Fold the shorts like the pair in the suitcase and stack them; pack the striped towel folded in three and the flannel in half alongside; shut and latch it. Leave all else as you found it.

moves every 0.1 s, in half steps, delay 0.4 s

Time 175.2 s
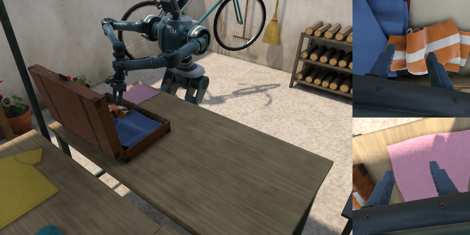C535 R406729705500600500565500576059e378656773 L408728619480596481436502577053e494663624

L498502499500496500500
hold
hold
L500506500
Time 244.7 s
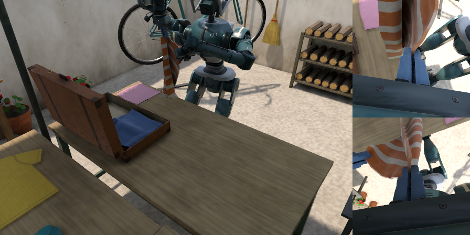C535 R486643652515598509435503576003e455605716 L505666632472568568592499540003e591657598

R493498482493536501500 L516474474485482494500
R495498482493534501500 L515476476486484492500
R494500484493534501500 L514478478484484491500
R494500484492532503500 L513480480482482492500
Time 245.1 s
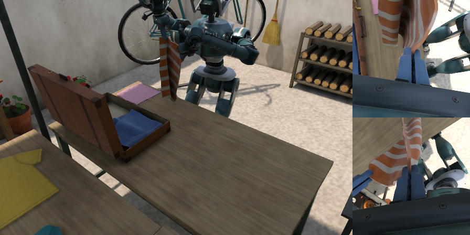C535 R485642648515599501457506590003e457603718 L508661626469577556586498551003e595650598

R494500484493530506500e499500502 L512480481477482492500
R496498485493530506500 L512480481475482491500
R496500485493530506500 L511482481476482490500
R495500487493528506500e504498502 L512484483478484490500
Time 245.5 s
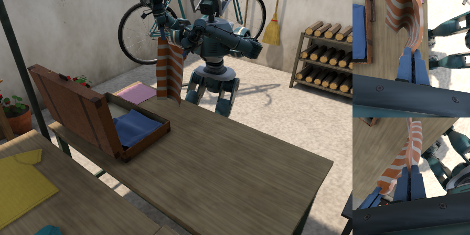C535 R483642644514599493482510598003e458602720 L511656621467584543579500561003e598642600

R495500487493526506500e497504497 L511484485477484492500
R495500487494526504500 L511484485479484493500
R497498488494526504500 L509484484480484491500
R497498488493524506500 L511484485480486491500
